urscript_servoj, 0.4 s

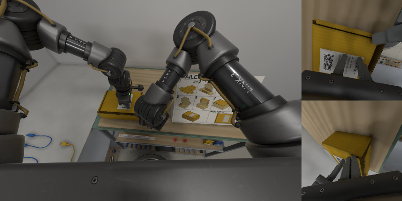R joints 104 -16 -122 130 -68 -55 -37, 407 59 111, 57 42 -70, -79 7 -61, 2. L joints 110 13 -125 116 -55 4 -86, 456 123 104, 3 0 -100, -100 9 -3, 30. Torso joints 719. Base. Head -1 54. Camera 121 -2 605, 58 -1 -81, -2 -100 0
servoj([1.8066, -0.2788, -2.1358, 2.2676, -1.1916, -0.9659, -0.6530]) # right
rq_move(251) # right
servoj([1.9283, 0.2223, -2.1810, 2.0192, -0.9571, 0.0743, -1.5072]) # left
rq_move(185) # left
set_torso([0.719])
set_base([0.000, 0.000, 0.0000])
set_head([-0.0198, 0.9508])

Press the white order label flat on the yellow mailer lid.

servoj([1.7954, -0.2700, -2.1344, 2.2574, -1.1775, -0.9597, -0.6823]) # right
rq_move(240) # right
servoj([1.9211, 0.2945, -2.1614, 2.0407, -0.9120, 0.0891, -1.5541]) # left
rq_move(227) # left
set_base([0.000, 0.000, -0.0002])
